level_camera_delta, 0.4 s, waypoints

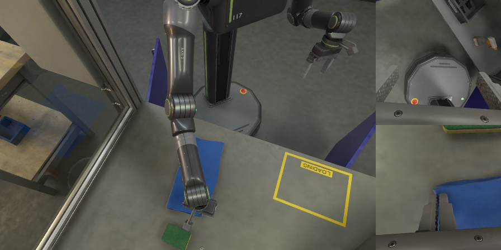R -31 945 119, 4 99 -10, -94 7 33, 3. L 459 813 649, -17 95 -27, -89 -27 -38, 110. Camera 1666, -8 88 46, 100 9 0

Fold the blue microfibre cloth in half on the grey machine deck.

R497507501500500500502 L500500500
